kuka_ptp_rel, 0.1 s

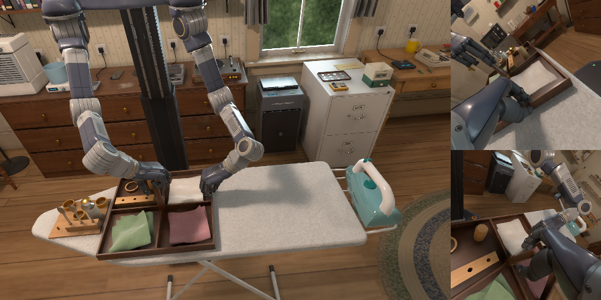R joints -14 52 -18 39 50 -94 -97, 501 53 999, 0 0 -100, -54 84 -1, 38, tips 14 20 125, 23 73 126, 7 73 125, -10 40 66, -21 39 59. L joints 41 28 -32 58 57 -95 -107, 446 233 906, 0 -14 -99, 1 99 -14, 1, tips 16 -39 125, 22 -54 126, 5 -55 126, -13 -55 122, -28 -51 108. Torso joints 771. Base. Camera 1123 263 1649, -77 3 -64, 8 100 -5

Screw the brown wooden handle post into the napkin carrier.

R: PTP_REL {A1 -0.02, A2 0.09, A3 -0.02, A4 -0.14, A5 -0.02, A6 -0.06, A7 -0.21}
R: GRIP(38.1)
L: GRIP(0.0)
